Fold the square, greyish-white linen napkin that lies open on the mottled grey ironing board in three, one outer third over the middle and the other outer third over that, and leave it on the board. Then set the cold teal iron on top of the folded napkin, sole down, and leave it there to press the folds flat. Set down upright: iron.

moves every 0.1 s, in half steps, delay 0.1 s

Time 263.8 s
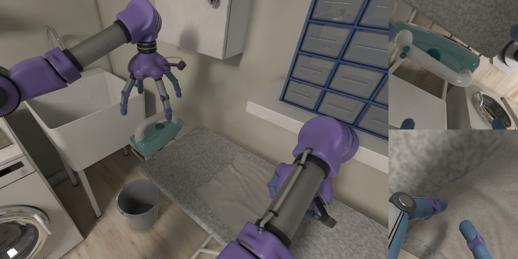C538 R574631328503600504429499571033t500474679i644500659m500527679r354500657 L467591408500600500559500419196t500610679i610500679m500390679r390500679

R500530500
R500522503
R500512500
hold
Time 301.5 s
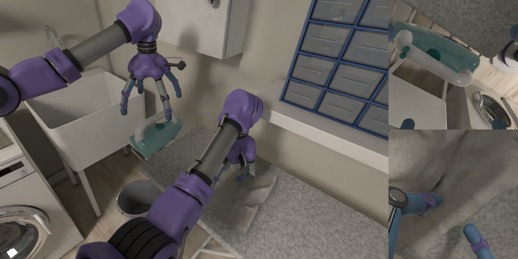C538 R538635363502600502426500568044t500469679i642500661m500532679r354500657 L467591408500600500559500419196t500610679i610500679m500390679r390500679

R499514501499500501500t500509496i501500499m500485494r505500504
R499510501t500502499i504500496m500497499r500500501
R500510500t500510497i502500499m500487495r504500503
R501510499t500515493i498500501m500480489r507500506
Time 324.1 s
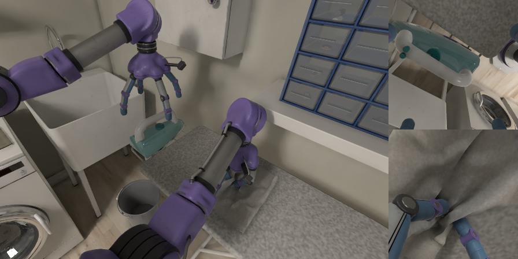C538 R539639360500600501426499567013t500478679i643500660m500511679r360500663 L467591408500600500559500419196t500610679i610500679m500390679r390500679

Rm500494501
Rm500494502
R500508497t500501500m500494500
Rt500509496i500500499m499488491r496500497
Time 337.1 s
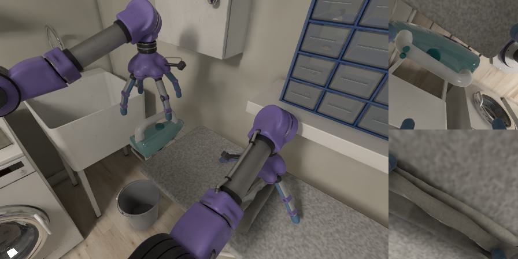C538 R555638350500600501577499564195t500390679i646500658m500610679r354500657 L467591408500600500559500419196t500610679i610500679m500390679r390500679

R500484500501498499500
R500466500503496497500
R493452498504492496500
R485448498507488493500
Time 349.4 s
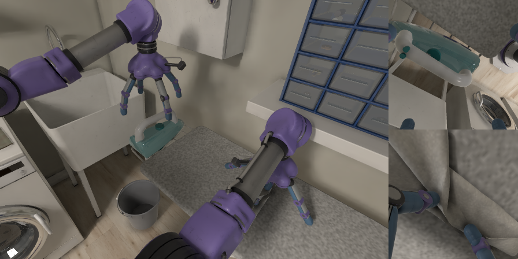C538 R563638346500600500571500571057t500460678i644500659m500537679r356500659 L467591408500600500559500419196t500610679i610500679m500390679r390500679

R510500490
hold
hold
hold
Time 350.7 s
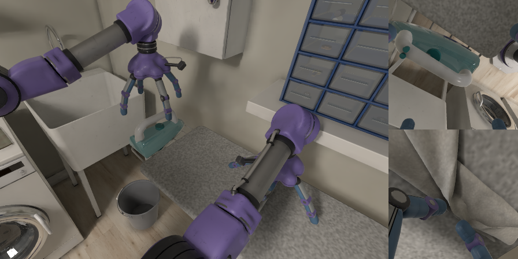C538 R564632344501600501569498572008t500481670i638500664m500509665r362500664 L467591408500600500559500419196t500610679i610500679m500390679r390500679

R487496515t500494510i509500492m500512515
Rt500500507m500508512
Rt500507500i503500497m500500501
Rt500520493i496500503m500480490r504500503
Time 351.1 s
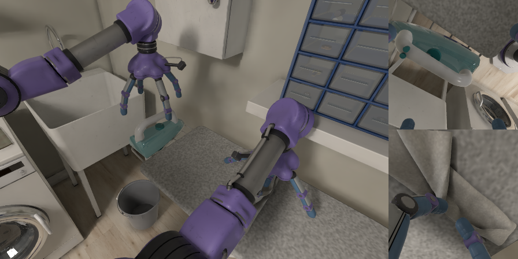C538 R562631347501600501568498573021t500477679i645500659m500518678r355500659 L467591408500600500559500419196t500610679i610500679m500390679r390500679

R500502500t500501500i501500500m500502501r499500499
R497512500t500482502m500519503
R494524503499498501500t500475503m500529504
R491532503t500479501m500523502
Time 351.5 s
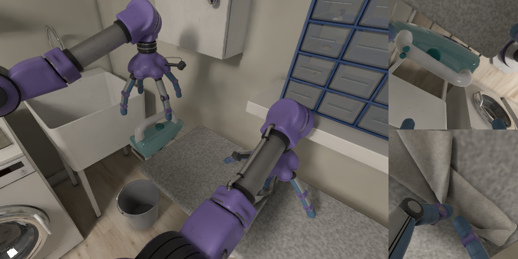C538 R561632347501600501568498573016t500481678i645500658m500517677r355500658 L467591408500600500559500419196t500610679i610500679m500390679r390500679

R493530501499498501500
R494522500
hold
hold
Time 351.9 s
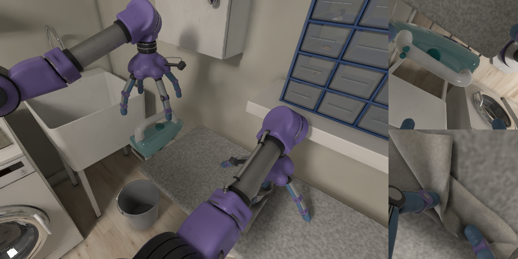C538 R560638347500600500567500574059t500461679i646500658m500539679r354500658 L467591408500600500559500419196t500610679i610500679m500390679r390500679

hold
R500492500
R501482501501500499500
R500474503
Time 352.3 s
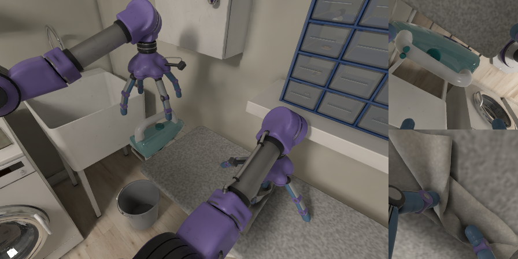C538 R560637347500600500567500574060t500460679i646500658m500540679r354500658 L467591408500600500559500419196t500610679i610500679m500390679r390500679

R497472506
R494474511
R491478514
R494488511
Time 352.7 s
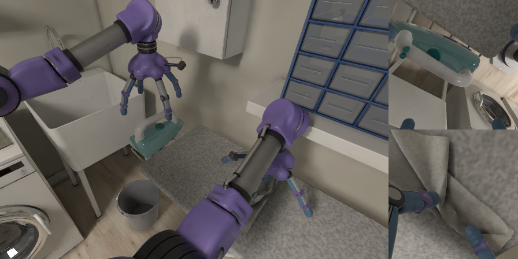C538 R559632348501600501567499574060t500460679i646500658m500540679r354500658 L467591408500600500559500419196t500610679i610500679m500390679r390500679

R497494506
hold
hold
hold
R497502503t500512500m500487500
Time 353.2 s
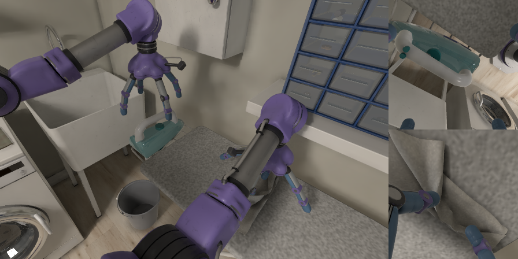C538 R558630350501600501567499574060t500460679i646500658m500540679r354500658 L467591408500600500559500419196t500610679i610500679m500390679r390500679

R493504507
R488506511t500512500m500486499
R487508512t500512500m500486499
R488514508t500512500m500487500
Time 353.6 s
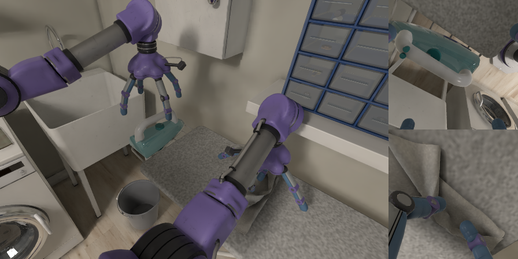C538 R557631352501600501567499574032t500474679i646500658m500526679r354500658 L467591408500600500559500419196t500610679i610500679m500390679r390500679

R493522504t500504499m500496498
R497526503t500510495i496500504m500485492r504500504
R500524503t500504498i500500501m500494497r500500501
R500518500t500511495i495500504m500485493r504500504
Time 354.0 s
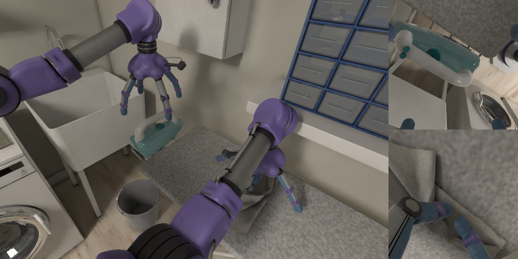C538 R555636353501600500567499574004t500487676i645500659m500510675r355500659 L467591408500600500559500419196t500610679i610500679m500390679r390500679

R500514500t500515491i495500504m500479486r505500504
R500508500t500517489i492500506m500476483r509500507
Rt500495503i507500493m500506504r496500496
Rt500502499i508500494m500496498r499500499
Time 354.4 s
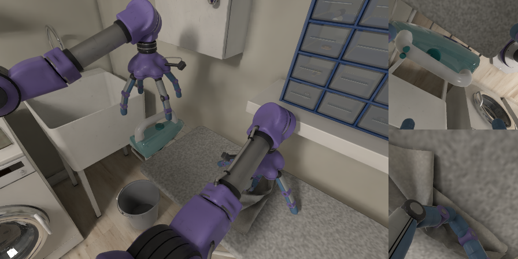C538 R555638353501600501567499574000t500491674i633500668m500505672r362500664 L467591408500600500559500419196t500610679i610500679m500390679r390500679

Rt500496502i512500490m500505503r493500494
Rt500504498i504500496m500495497r502500502
Rt500509495i497500503m500488492r508500506
Rt500510494i492500506m500487491r508500506
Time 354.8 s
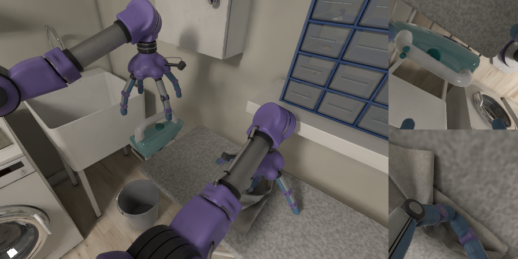C538 R555638353501600501567499574000t500490675i642500661m500506673r358500661 L467591408500600500559500419196t500610679i610500679m500390679r390500679

Rt500508495i492500506m500489493r508500506
R504500496t500505496i496500503m500492494r504500503
R512500486t500493500i503500498m500506500r497500498
R518500478499500501500t500479504i509500493m500524505r490500492
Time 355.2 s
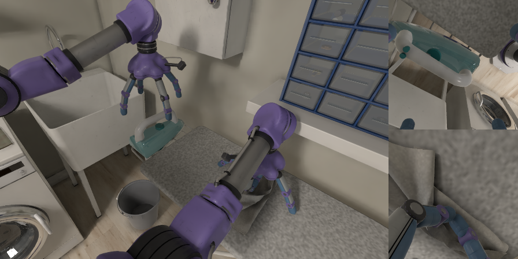C538 R556638352501600501567499574000t500490675i635500666m500506673r367500668 L467591408500600500559500419196t500610679i610500679m500390679r390500679

R521500475t500474504i510500492m500525505r488500490
R518500481t500480503m500525505
R509500489t500491501
hold
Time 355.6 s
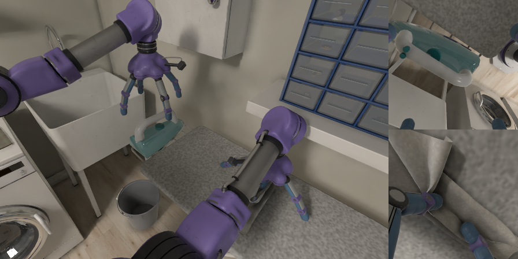C538 R560638347500600500567500574049t500464678i646500658m500532678r355500658 L467591408500600500559500419196t500610679i610500679m500390679r390500679

hold
hold
R507500493500498500500t500495500m500505500
R513500485t500483500m500517500
R518500481500498500500t500478500m500522500
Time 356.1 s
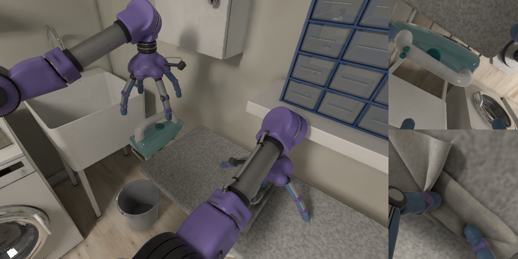C538 R560638347500600500567500574057t500462679i646500658m500538678r354500657 L467591408500600500559500419196t500610679i610500679m500390679r390500679

R516500482t500484500
R516500482
R515500484500498500500
R509500489
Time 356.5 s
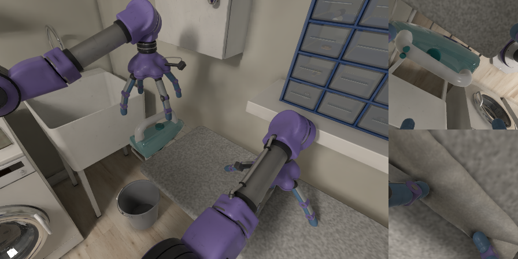C538 R564638343500600500566500575099t500441679i646500658m500559679r354500657 L467591408500600500559500419196t500610679i610500679m500390679r390500679

hold
hold
hold
R501482499501500499500
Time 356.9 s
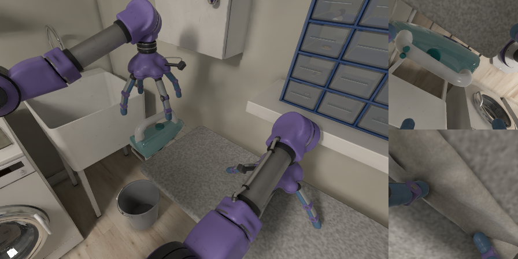C538 R565638342500600500566500576100t500440679i646500658m500560679r354500657 L467591408500600500559500419196t500610679i610500679m500390679r390500679

R500462497503502497500
R484452504504502496500
R468454513507502496500
R463462516507502496500
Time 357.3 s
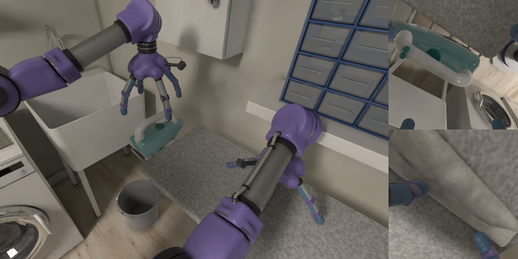C538 R563630342503600503566496575100t500440679i646500658m500560679r354500657 L467591408500600500559500419196t500610679i610500679m500390679r390500679

R468470513504502496500
R474480510
R481484509501500499500
hold
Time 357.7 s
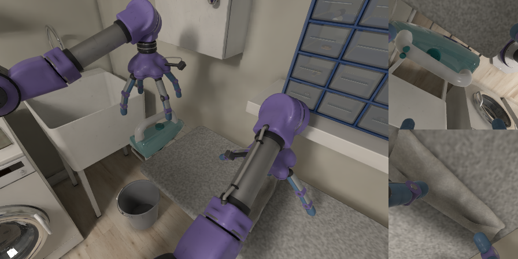C538 R557624345506600506567492574100t500440679i646500658m500560679r354500657 L467591408500600500559500419196t500610679i610500679m500390679r390500679

hold
R500500500
hold
hold
R504510502499500501500
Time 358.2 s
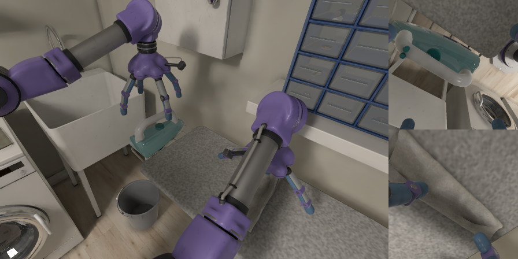C538 R556624345506600506567491574100t500440679i646500658m500560679r354500657 L467591408500600500559500419196t500610679i610500679m500390679r390500679

R506520503497500503500
R508528503497500506500
R510530505494500505500
R510536505494500505500
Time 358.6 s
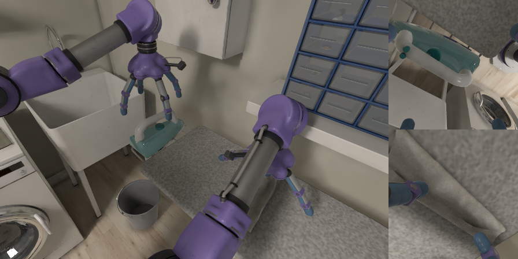C538 R557628346503600504567495574100t500440679i646500658m500560679r354500657 L467591408500600500559500419196t500610679i610500679m500390679r390500679

R507542504496500504500
R501542504497502503500
R496538507
R485522514
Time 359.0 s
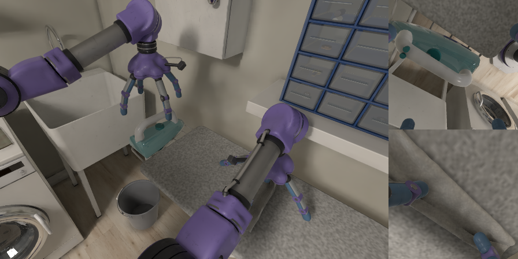C538 R558636346500600501567500574100t500440679i646500658m500560679r354500657 L467591408500600500559500419196t500610679i610500679m500390679r390500679

R481508518
R481500518
R484500515
hold
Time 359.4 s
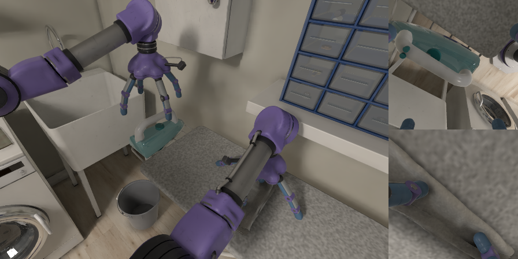C538 R555638350500600501568500574100t500440679i646500658m500560679r354500657 L467591408500600500559500419196t500610679i610500679m500390679r390500679

R497500503
hold
hold
R497500503
R494500505
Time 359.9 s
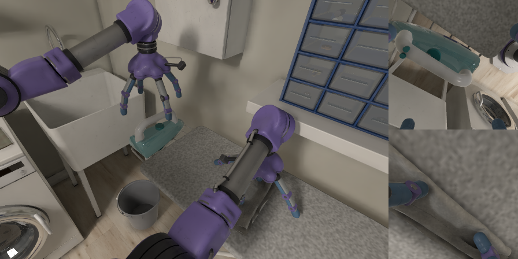C538 R554638351500600501568499574100t500440679i646500658m500560679r354500657 L467591408500600500559500419196t500610679i610500679m500390679r390500679

R490500510
R488500511
R487500512499498501500
R487500512
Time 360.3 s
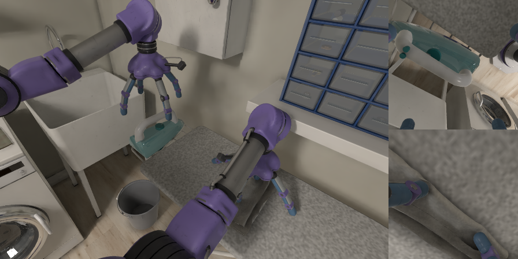C538 R552638353500600501568500574100t500440679i646500658m500560679r354500657 L467591408500600500559500419196t500610679i610500679m500390679r390500679

R488500511
R491500508
R494500505
hold
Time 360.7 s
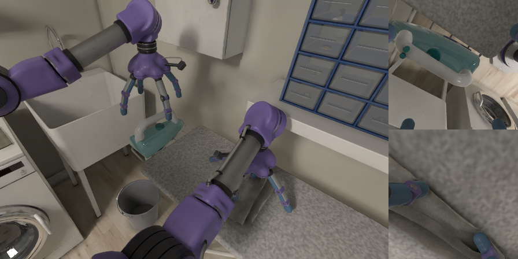C538 R550638355499600500567500574100t500440679i646500658m500560679r354500657 L467591408500600500559500419196t500610679i610500679m500390679r390500679

hold
hold
R501486499500500497500
R503470497502500496500
R504458496504500496500
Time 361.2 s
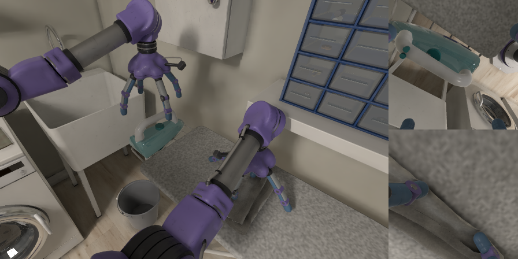C538 R549637355501600500567499574100t500440679i646500658m500560679r354500657 L467591408500600500559500419196t500610679i610500679m500390679r390500679

R509456495504500496500
R509462495503500497500
R507472496503500497500
R504484499
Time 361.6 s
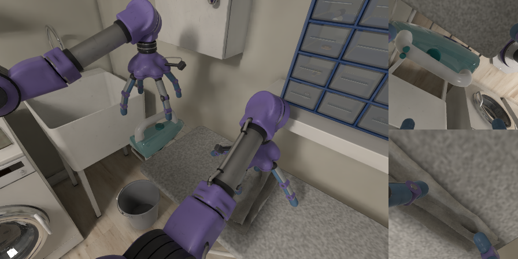C538 R551628354503600503567495574100t500440679i646500658m500560679r354500657 L467591408500600500559500419196t500610679i610500679m500390679r390500679

hold
hold
R500502500
hold
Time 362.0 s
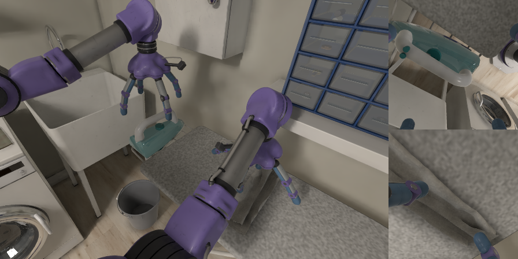C538 R551627354504600504567494574100t500440679i646500658m500560679r354500657 L467591408500600500559500419196t500610679i610500679m500390679r390500679

Rt500497500i498500501m500502501r501500501
Rt500485504i490500508m500514504r510500508
Rt500467504i478500515m500532504r522500516
Rt500460500i471500517m500540500r530500518
Rt500469496i474500513m500534496r526500513
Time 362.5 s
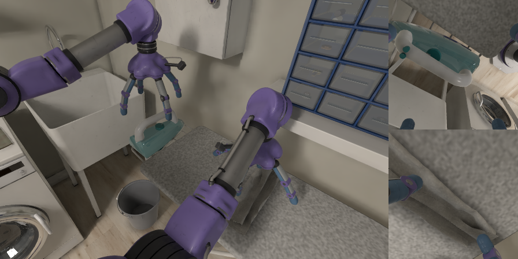C538 R551627354504600504567494574148t500415683i630500669m500583683r369500669 L467591408500600500559500419196t500610679i610500679m500390679r390500679

Rt500483496r516500507
Rt500491498
hold
Rt500499500
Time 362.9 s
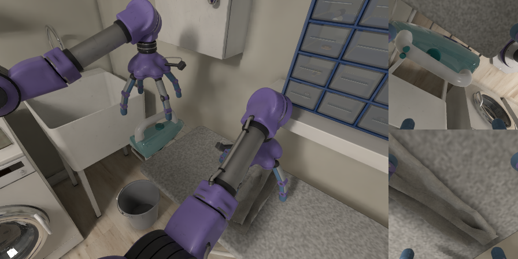C538 R551627354504600504567494574195t500390679i610500678m500608679r390500679 L467591408500600500559500419196t500610679i610500679m500390679r390500679

Rt500514500i487500500m500488500r512500500
R503502500
Rt500510499i489500499m500489499r511500499
R504502499499500499500t500506500i489500500m500490500r511500500
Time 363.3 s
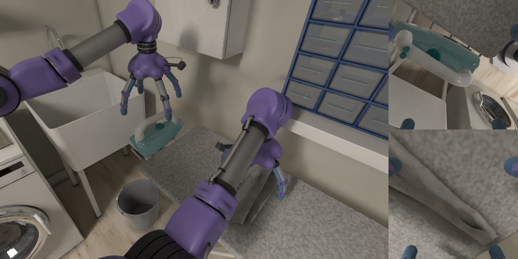C538 R552627354504600504567494574176t500402679i598500679m500597679r402500679 L467591408500600500559500419196t500610679i610500679m500390679r390500679

R504502499t500505500i488500500m500489500r512500500
Rt500506500i487500500m500488500r512500500
R501502499499502501500t500507500i488500500m500489500r511500500
R501502499t500508500i488500500m500488500r512500500
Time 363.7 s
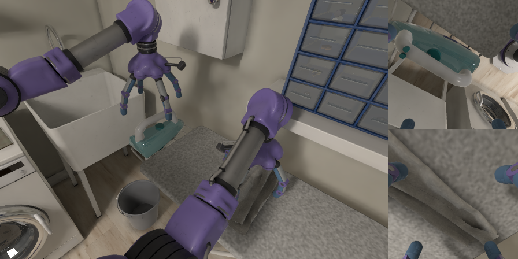C538 R552628353504600503567495574158t500408679i585500679m500586679r414500679 L467591408500600500559500419196t500610679i610500679m500390679r390500679

R503504500499500499500t500508500i488500500m500488500r512500500
R504504499t500509500i488500500m500488500r512500500
R503504500t500509500i488500500m500488500r512500500
R503502500t500510500i488500500m500488500r512500500
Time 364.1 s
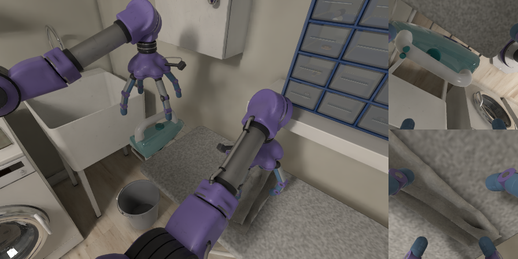C538 R553628353505600502567495574133t500418679i570500679m500571679r428500679 L467591408500600500559500419196t500610679i610500679m500390679r390500679

R503502500499500501500t500509500i488500500m500488500r512500500
R504502499t500511500i488500500m500488500r512500500
R503502500499500499500t500512500i488500500m500488500r512500500
R501502499t500512500i488500500m500488500r512500500
